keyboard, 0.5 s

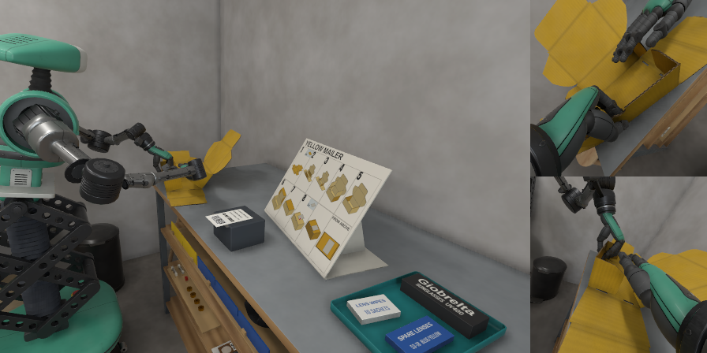R -324 412 1173, -31 87 39, -23 -46 85, 30, tips 55 104 74, 27 143 96, 5 153 102, -18 145 98, -40 123 85. L -436 408 1299, 0 100 0, -97 0 -26, 0, tips 20 -35 123, 21 -47 124, 5 -46 122, -12 -45 120, -27 -49 109. Base. Camera 1224, 1 29 96, 100 -4 0

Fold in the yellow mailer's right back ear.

R> d6 r8 w4 k1 j3
